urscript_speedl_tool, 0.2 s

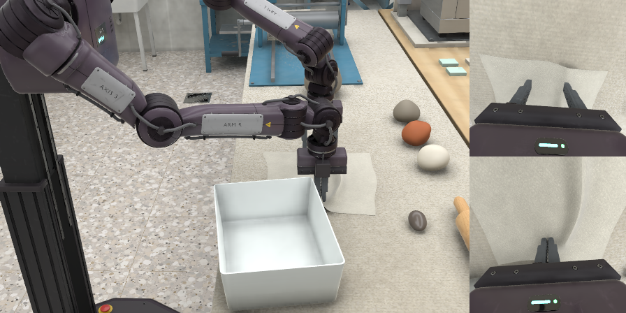R 172 707 1090, 1 100 0, 100 -1 -6, 2. L 196 675 1293, 0 100 0, 100 0 -6, 65. Camera 721, -2 48 88, 100 5 0

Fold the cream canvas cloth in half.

speedl(in_tool([0.000, 0.000, 0.000, 0.00, 0.00, 0.00]), a=5) # right
rq_move(255) # right
speedl(in_tool([-0.016, 0.008, 0.028, 0.00, 0.00, 0.00]), a=5) # left
rq_move(122) # left
